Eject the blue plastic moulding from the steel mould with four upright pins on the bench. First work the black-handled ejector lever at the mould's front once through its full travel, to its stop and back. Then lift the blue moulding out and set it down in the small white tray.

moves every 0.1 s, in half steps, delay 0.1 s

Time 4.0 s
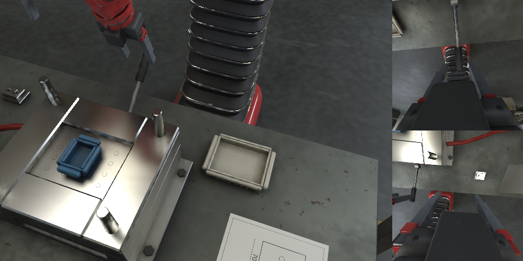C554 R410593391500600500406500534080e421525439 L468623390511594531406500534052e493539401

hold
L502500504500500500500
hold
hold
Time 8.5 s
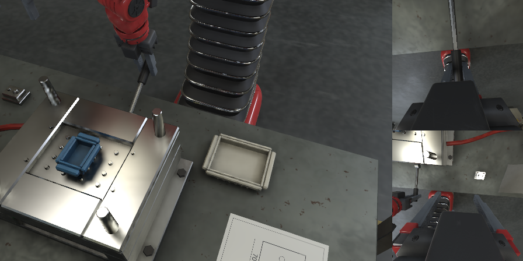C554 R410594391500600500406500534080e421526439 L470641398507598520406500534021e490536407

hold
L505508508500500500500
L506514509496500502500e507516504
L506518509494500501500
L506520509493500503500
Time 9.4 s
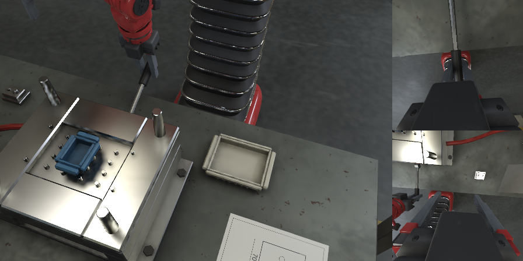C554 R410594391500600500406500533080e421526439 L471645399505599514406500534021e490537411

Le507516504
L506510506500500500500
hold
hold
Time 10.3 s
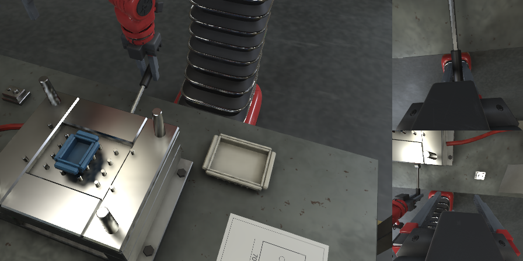C554 R410594391500600500406500534080e421525439 L471648400503600509406500533021e490538414

L507522504494500501500e514524508
L507522504494500501500e512524507
R503498499 L505522503494500501500e512524507
L505520503493500503500e511522509
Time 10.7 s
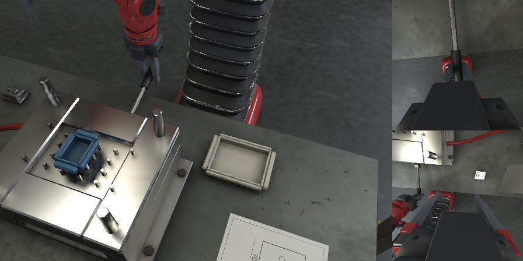C554 R410594391500600500406500534080e421525439 L471651400502600504406500534021e491541417

hold
hold
L506506501
hold
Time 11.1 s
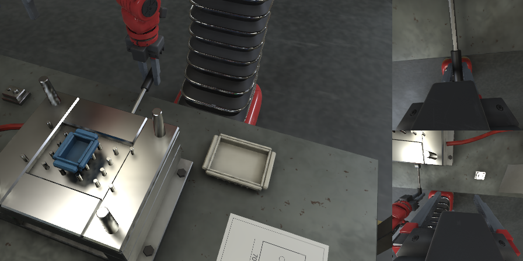C554 R410593391500600500406500533080e421525439 L471652400501600502406500534021e492542418

hold
hold
L505510503
L505516503e509522489
L505520503e512526489
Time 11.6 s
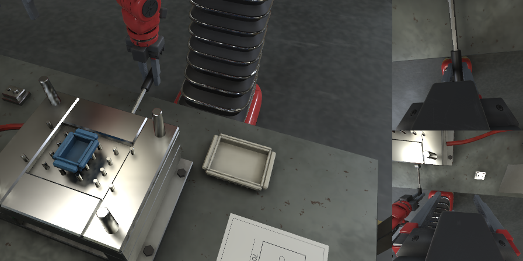C554 R410593391500600500406500533080e422525439 L471653400501600502406500534021e492543418

L506520501e514530485
L506520501e513528487
L505520503e510528487
Le506522490
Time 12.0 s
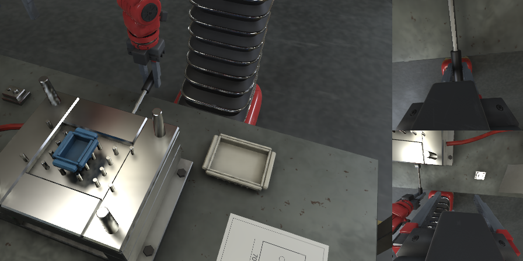C554 R411593391500600500406500534080e421526439 L471655401501600502406500534021e494546417

L503512502
hold
hold
hold
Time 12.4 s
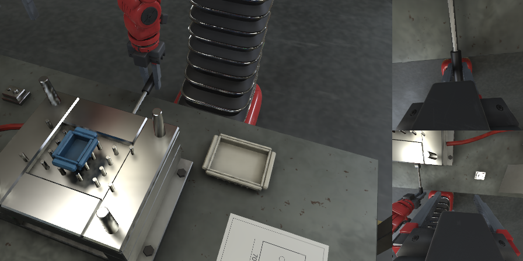C554 R410593391500600500406500534080e421525439 L471656401501600502406500534021e495547416

hold
L504510500
L504514500e506520490
L504518500e512526489
L503522499e512530489
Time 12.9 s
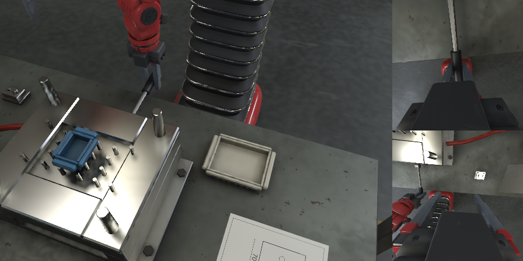C554 R411593391500600500406500534080e421525439 L471657401500600503406499534021e496548416

L503524499e508530491
L503526499e508532491
Le508530491
hold
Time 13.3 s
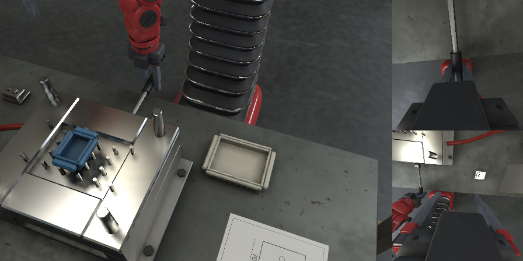C554 R411593391500600500406500533080e421526439 L471658400502600502406501534021e497551415

hold
hold
hold
L503506502
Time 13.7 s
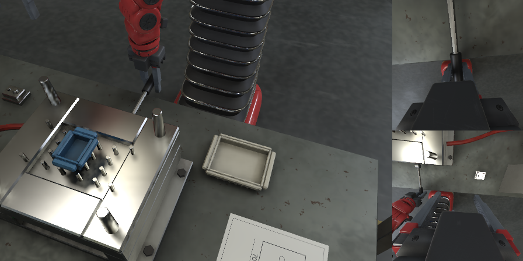C554 R411593391500600500406500534080e421526439 L471659400501600502406500534021e498552415

L505500503
L505494503503500499500
L505486503
L505482503504500498500
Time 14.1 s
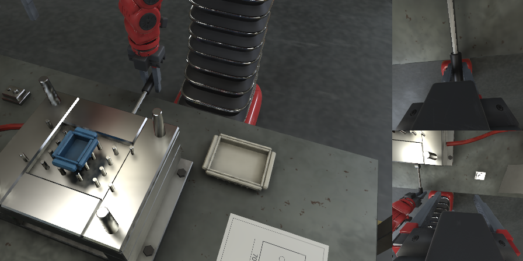C554 R410594391500600500406500534080e421526439 L471658400502600504406500534021e498551415

L503480502506500499500
L503478502507500497500
L503478502508500498500
L503478502507500497500
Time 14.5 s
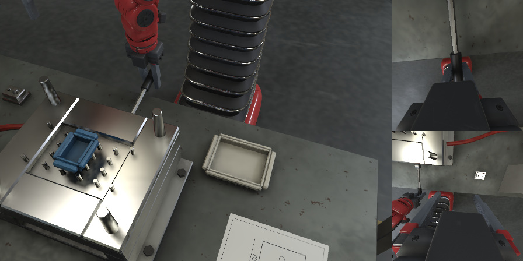C554 R411594391500600500406500534080e421526439 L471654400503600508406500534021e499549413

L504476500508500498500
L504474500508500498500
L504474500508500498500
L503474499509500496500
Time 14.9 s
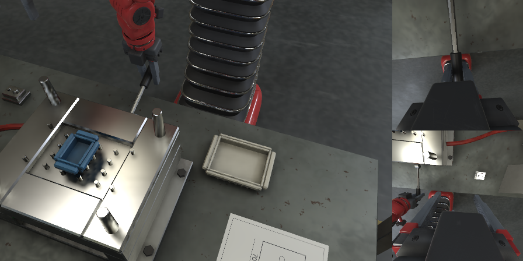C554 R410594391500600500406500534080e421526439 L471650400505599513406500534021e500548411

L503474499509500496500
L503476499509500496500
L503476499508500498500
L501476498508500498500
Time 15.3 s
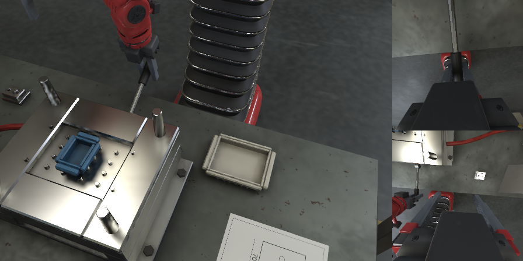C554 R410594391500600500406500534080e421526439 L471645399507598519406500534021e500547408

L502478497508500498500
L502478497507500497500
L502478497507500497500
L502480497507500497500
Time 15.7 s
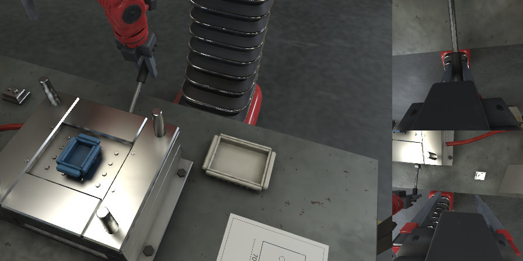C554 R410594391500600500406500534080e421526440 L470641397509597524406500534021e500548405

L503484499506500499500
L503486499506500499500
L503490502
L503490502
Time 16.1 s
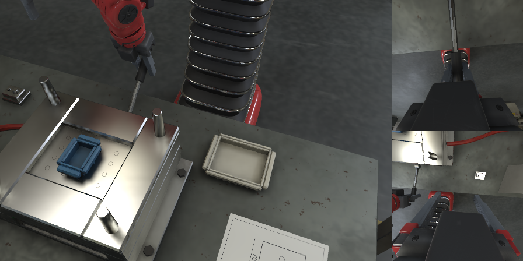C554 R410594391500600500406500534080e421526440 L470639397509596526406500534021e500549404

hold
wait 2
L503490502501500498527
hold
hold
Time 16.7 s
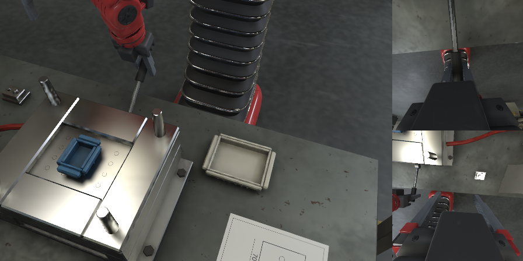C554 R410594391500600500406500534080e421526440 L470639397510596527406500534025e499549404

hold
hold
L500498500
L498494499499500502504
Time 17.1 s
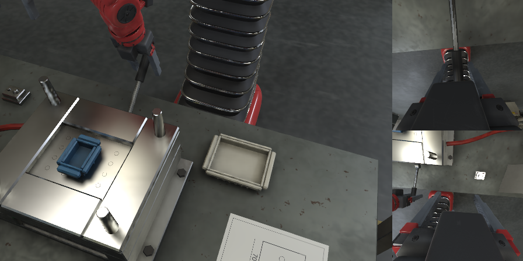C554 R410594391500600500406500534080e421526439 L470638397511596527406501534048e499549404

L498486496495500504500
L497478493491500506504
L497472489487500506500
L498468487485500505504e511470509
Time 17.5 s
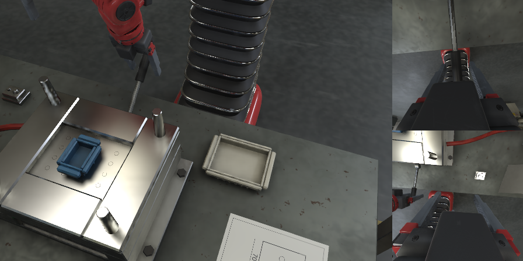C554 R410594391500600500406500534080e421526439 L469636395508597524406500534056e500545405

L498462480482500506500e517478511
L496458476481500507504e524482510
L494460475481500507500e524488510
L491458469480500509504e521484508
